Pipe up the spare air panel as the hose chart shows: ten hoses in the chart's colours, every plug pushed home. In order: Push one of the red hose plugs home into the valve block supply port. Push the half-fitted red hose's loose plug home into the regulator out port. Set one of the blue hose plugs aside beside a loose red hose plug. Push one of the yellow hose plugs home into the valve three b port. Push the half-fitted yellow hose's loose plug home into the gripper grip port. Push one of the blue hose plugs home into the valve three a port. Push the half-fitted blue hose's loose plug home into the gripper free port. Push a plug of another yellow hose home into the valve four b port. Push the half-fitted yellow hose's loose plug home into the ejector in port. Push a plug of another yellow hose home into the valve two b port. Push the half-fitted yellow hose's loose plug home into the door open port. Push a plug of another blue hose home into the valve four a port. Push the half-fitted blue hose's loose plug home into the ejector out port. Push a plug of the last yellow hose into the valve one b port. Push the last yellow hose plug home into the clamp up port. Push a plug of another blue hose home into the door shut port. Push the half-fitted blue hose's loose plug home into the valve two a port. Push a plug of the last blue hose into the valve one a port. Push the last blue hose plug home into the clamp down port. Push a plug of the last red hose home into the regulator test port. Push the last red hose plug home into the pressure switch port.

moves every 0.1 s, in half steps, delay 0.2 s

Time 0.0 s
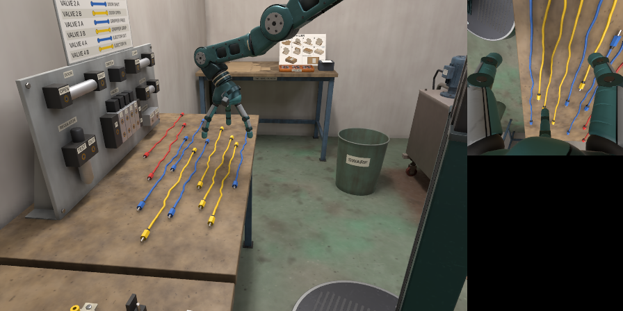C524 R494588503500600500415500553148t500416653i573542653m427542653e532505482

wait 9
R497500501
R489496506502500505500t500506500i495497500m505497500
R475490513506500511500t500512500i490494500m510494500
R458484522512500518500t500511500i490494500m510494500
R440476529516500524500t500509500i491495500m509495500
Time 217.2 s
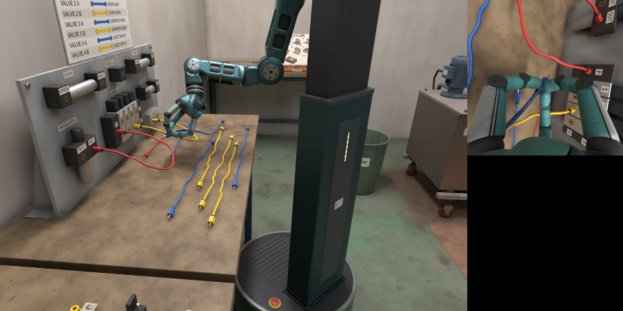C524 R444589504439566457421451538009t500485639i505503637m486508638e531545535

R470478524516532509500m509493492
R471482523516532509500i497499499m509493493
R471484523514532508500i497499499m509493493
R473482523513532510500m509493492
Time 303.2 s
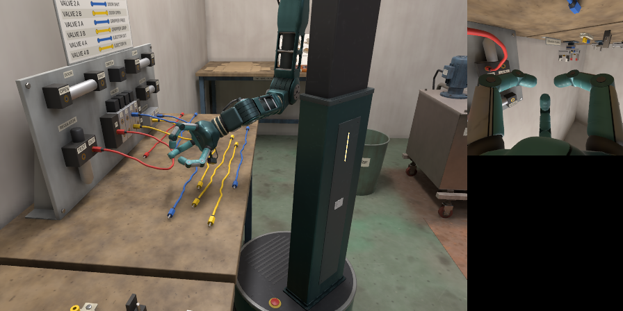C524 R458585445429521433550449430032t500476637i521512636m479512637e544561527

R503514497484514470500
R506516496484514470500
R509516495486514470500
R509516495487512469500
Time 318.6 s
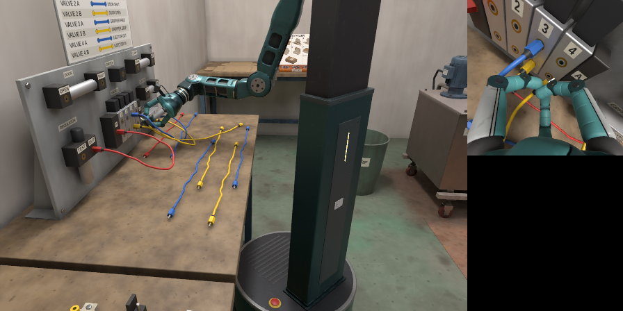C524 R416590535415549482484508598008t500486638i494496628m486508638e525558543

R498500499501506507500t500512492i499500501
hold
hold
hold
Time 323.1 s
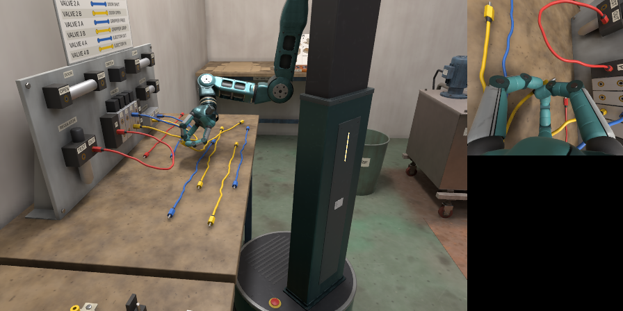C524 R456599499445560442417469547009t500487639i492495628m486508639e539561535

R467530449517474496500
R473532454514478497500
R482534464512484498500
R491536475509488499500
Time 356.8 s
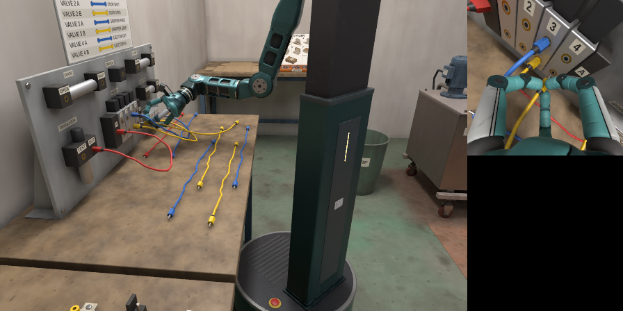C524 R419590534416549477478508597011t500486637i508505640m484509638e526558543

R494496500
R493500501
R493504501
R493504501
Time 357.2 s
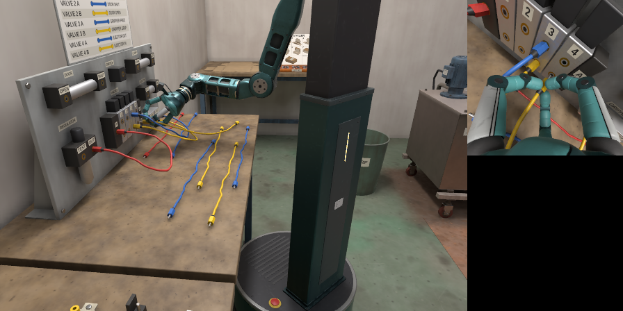C524 R418588534415549479480507598011t500486637i508505640m484509638e526558542

R496504500
R496504500
R496504500
R496504500
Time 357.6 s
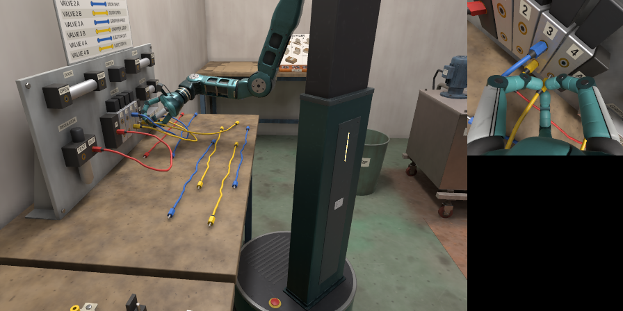C524 R417589534415549479480507598011t500486637i508505640m484509638e525558543

R496502500501502503500
R496500500502504505500
R497500501501506507500
R497498501501506509500
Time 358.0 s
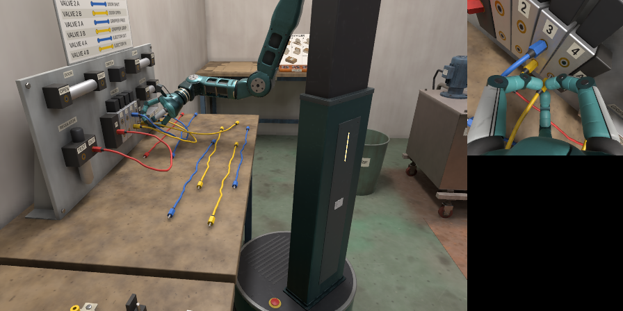C524 R417590534415548479480507598011t500486637i508505640m484509638e525558543

R498498499502506510500i502501503
Rm505497497
hold
Ri502501502
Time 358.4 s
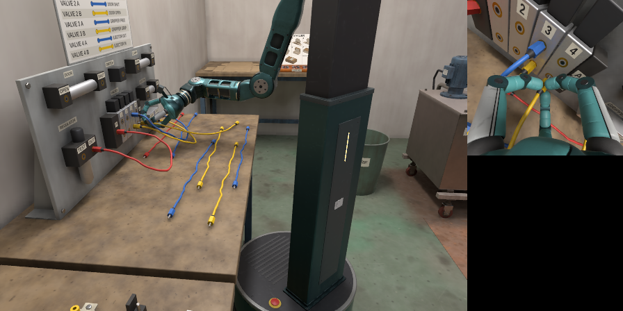C524 R417590534411543483483505599011t500487636i508505641m484509638e527559542

Ri502501502
Ri502501502m505497497
hold
hold
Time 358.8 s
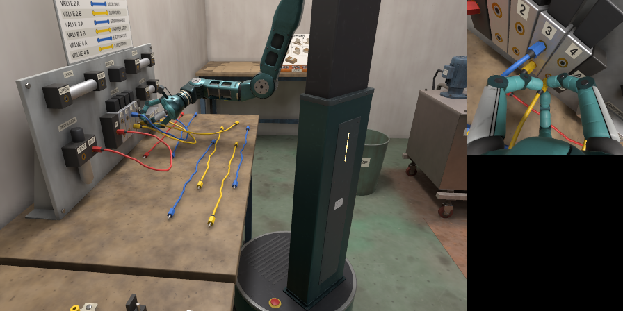C524 R416589534411543483484504599013t500487636i510506644m484509638e528559541

hold
hold
hold
hold
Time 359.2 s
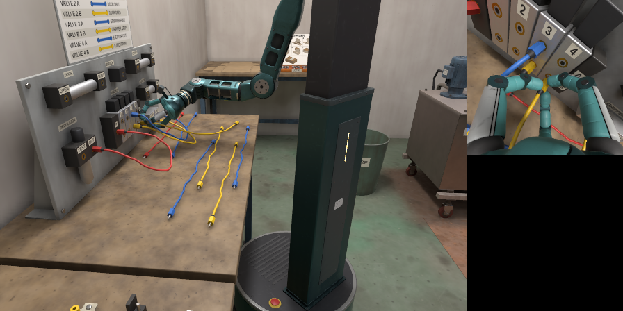C524 R416589534411543483484504599014t500487636i511507645m483510638e528559541

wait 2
R496500500
R493500501
R491498501
R487498501
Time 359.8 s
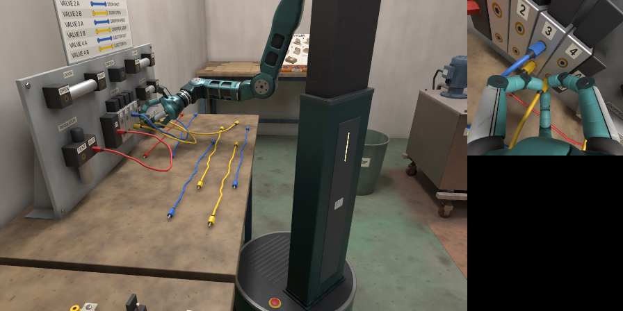C524 R416590534411543483484504599014t500487636i511507645m483510638e527559542

R486500503
R486500503499502502500
hold
R493498501
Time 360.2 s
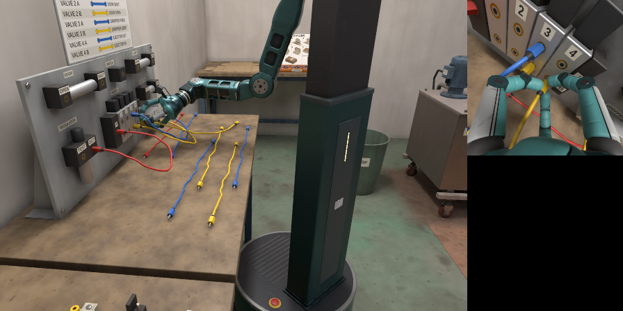C524 R415589534411543483484504599014t500487636i511507645m483510638e526558542

hold
hold
hold
hold
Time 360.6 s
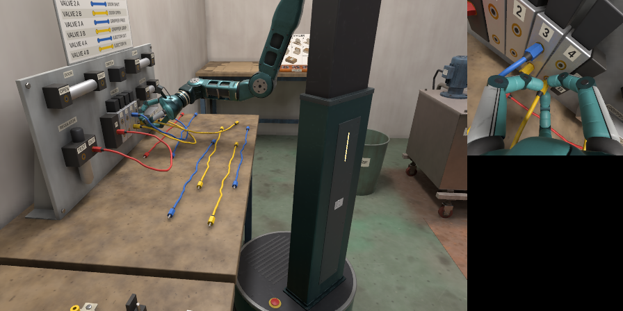C524 R415589534411542483484505599014t500487635i511507645m483510638e526558542

hold
R496500498
R498502499
hold
R496500500
R493498501
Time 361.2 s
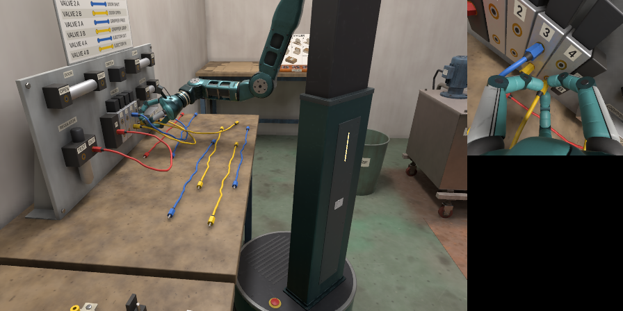C524 R415590534411542483484505599013t500488635i511507645m483510638e526559542

R490496502
hold
R490496504
hold
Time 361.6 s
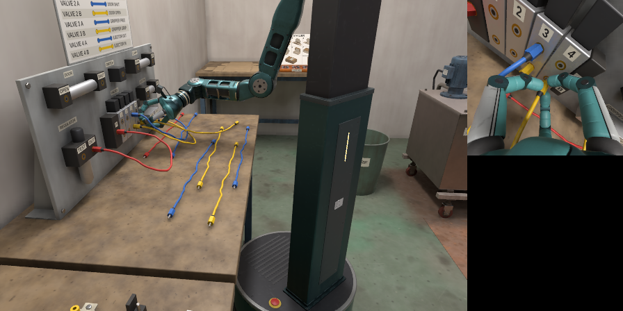C524 R415589534411542483484505599014t500488635i511507645m483510638e526558542

hold
hold
R494500500
hold
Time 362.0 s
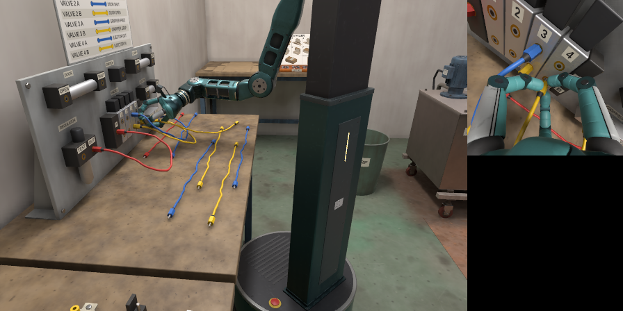C524 R415589535411542483484505599014t500488635i511507645m483510638e526558542

hold
R496500500t500498501i501501491m505497498
R497500501t500493501i504503491m502499498
R503502499500502500500t500492502m502499498
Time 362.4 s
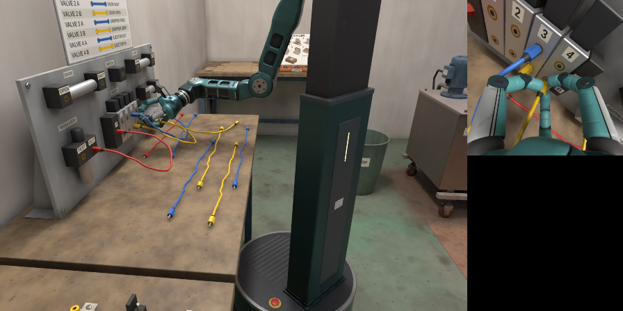C524 R415589535411542483484505599014t500488635i511507645m483510638e526558542

R508506497500504500500t500493501
R516510494500506500500t500496501i502501500
R521512491500506500500
R518512492500504500500
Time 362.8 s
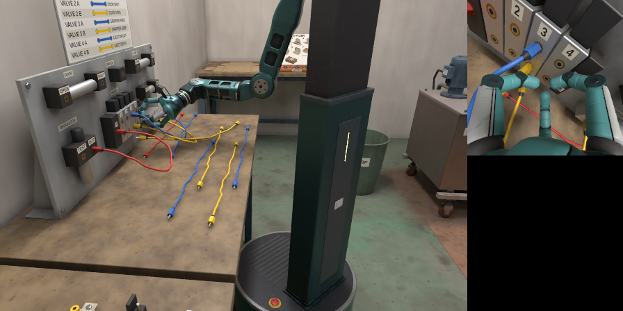C524 R415589535410542485486505599020t500480637i515509636m485509636e527559542

R509508495501504503500
R503506497t500501500
R502504496500500500500
R501500498
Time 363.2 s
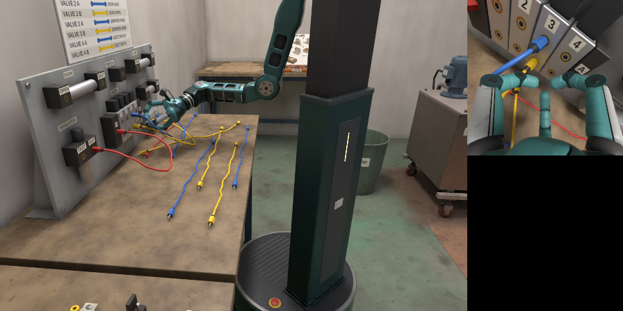C524 R418591534410541488489505599021t500479637i515509636m485509636e531560540

hold
Rt500501500
Rt500505500i496498500m504498500
Rt500505500
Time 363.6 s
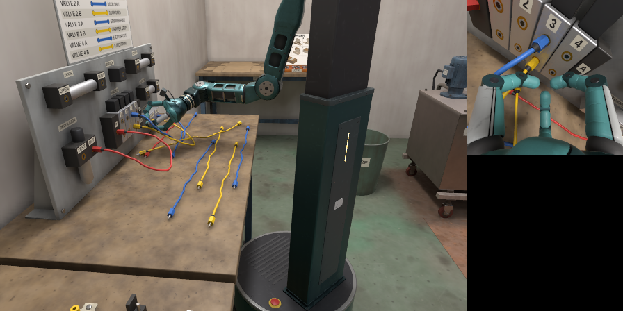C524 R419591534410541488489505599020t500481637i515509636m485509636e532560540

Rt500502500i498499500m501499500
Rt500504497i494497496m506497496
Rt500502500i499499500m501499500
Rt500504498i495497497m505497497
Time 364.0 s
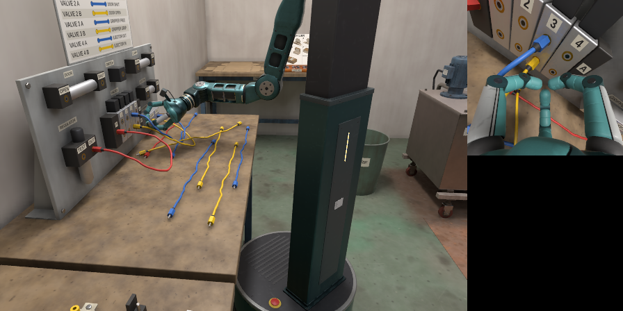C524 R419592533410541488489505599012t500485636i512507636m488507636e532560540

Rt500507495i490494493m509495493
Rt500499501i501501502m499501502
hold
R497500501t500495504
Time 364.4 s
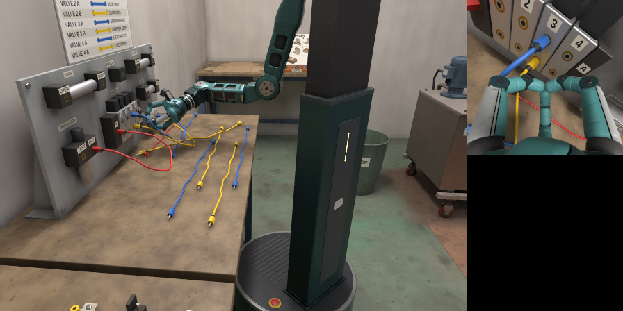C524 R419591533410541488489505599000t500491633i507504633m493504632e532560540

R495500502
R493498501
R488498502
R481498503
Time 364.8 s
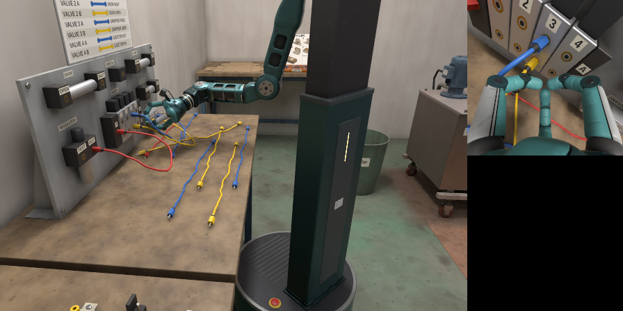C524 R418591534410541488489505599010t500486637i511506637m489506637e531560540

R479498504t500501500
R479498504
R481500503t500502500
R486498503
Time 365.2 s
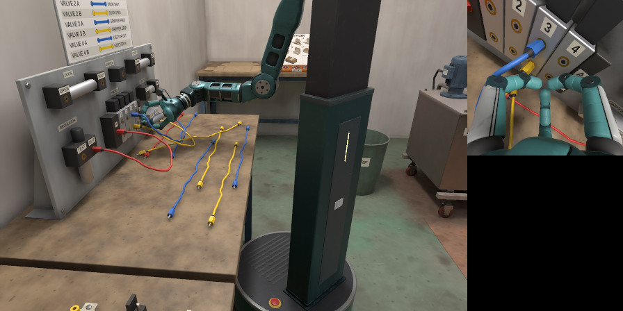C524 R415591534410541487488505599010t500485638i511506637m489506637e528559541

R491498501t500502499
R493500501
hold
R495498502i503502502
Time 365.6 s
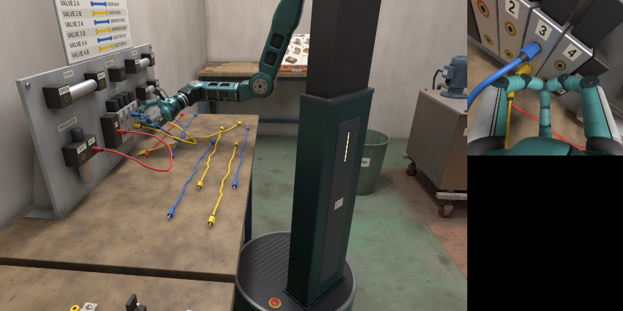C524 R413590535409541488489505599007t500487637i509505635m489506637e526558541

Ri504502502
R495498502
R497496503i505503503
Rt500499500i506503504
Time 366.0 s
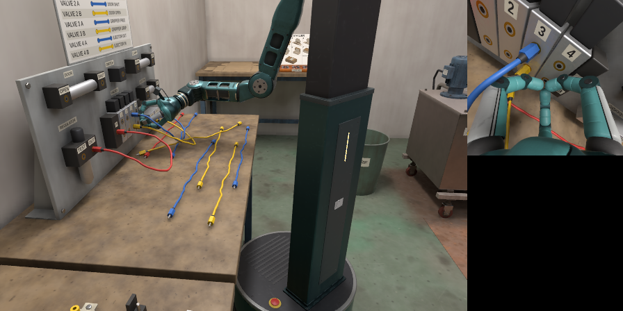C524 R413590535410541488489505599006t500488637i508505635m489506637e526558541

R502498501i506504504
R511500500i507504504
R513500499
Ri502501501
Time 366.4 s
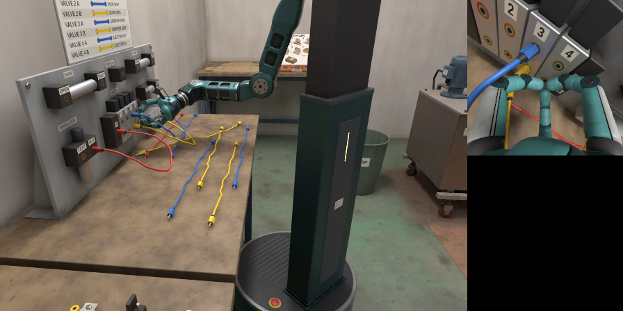C524 R413590535409541488489505599009t500488636i511506637m489506637e526559541

R503500497i498499499
Rt500499500i496498498
hold
R503500499
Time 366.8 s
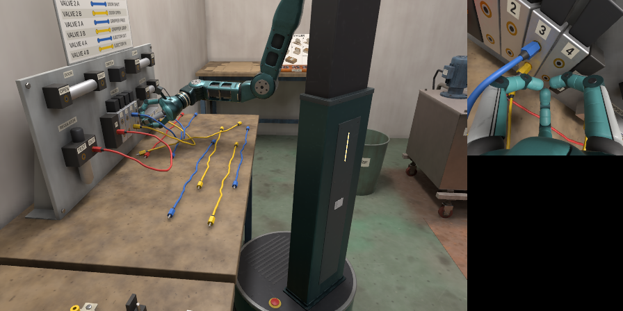C524 R415590535410541488489505599011t500488636i514508638m489506637e528559541

Rt500493500i504502499m495503500
Rt500485500i509505500m490506500
R504500500t500484499i509505500
R507500499t500487499
R508500497
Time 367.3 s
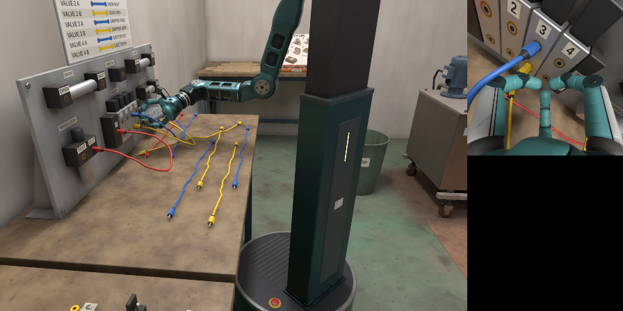C524 R415590535410541488489505599019t500481636i515509636m485508636e528559541

R508500497
R508498497t500499501
R507498499t500501501
R508496501t500503501
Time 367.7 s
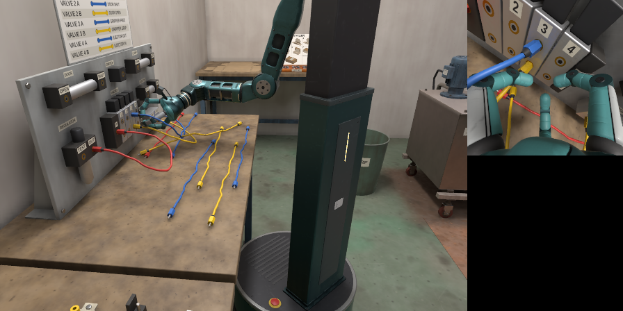C524 R416590535410541488489505599036t500470635i521512637m479512637e529559541

R510494502t500503501
R512492503t500503501
R512490503t500502501
R514488504t500502500
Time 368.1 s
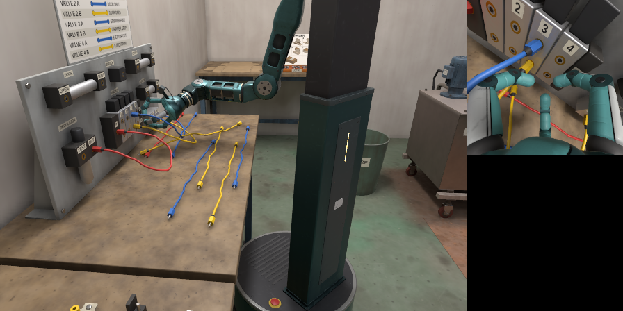C524 R417589535410541488489505599034t500473636i521512637m479512637e530560540

R516488504
R516488504
R518486503
R517486505
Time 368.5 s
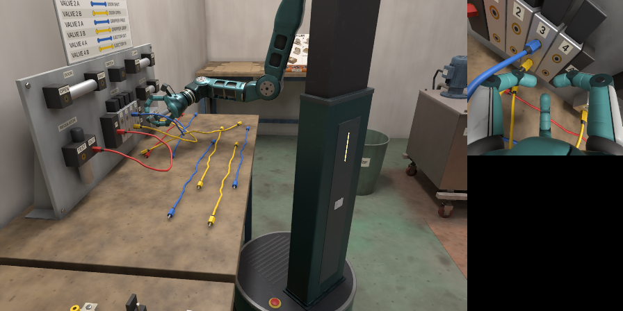C524 R420587536410541488489505599031t500476637i521512637m479512637e533560540

R517484505
R516484504
R514488504
R512492503t500499500
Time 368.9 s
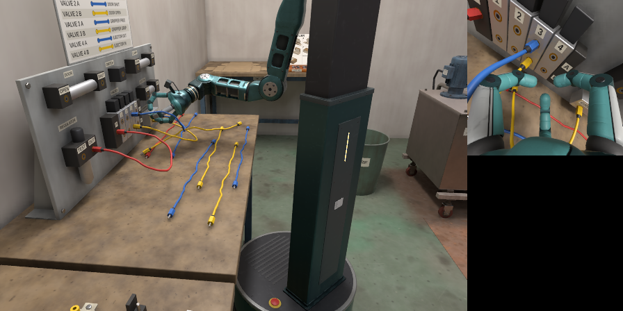C524 R423584537410541488489505599031t500476636i521512637m479512637e536561540

R507494503
R506494502
hold
hold
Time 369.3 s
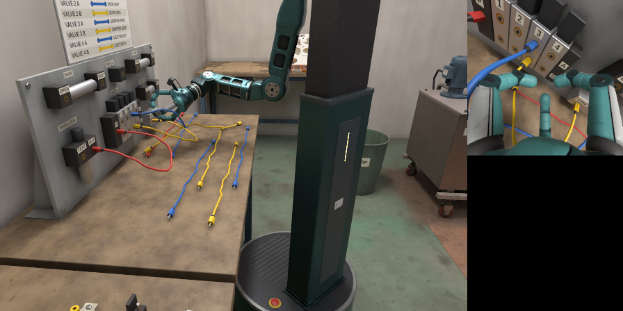C524 R425583538410541488489505599031t500476636i521512637m479512637e537561539

hold
R500494500
R500484500t500498501e500484500
R503468499e500466500
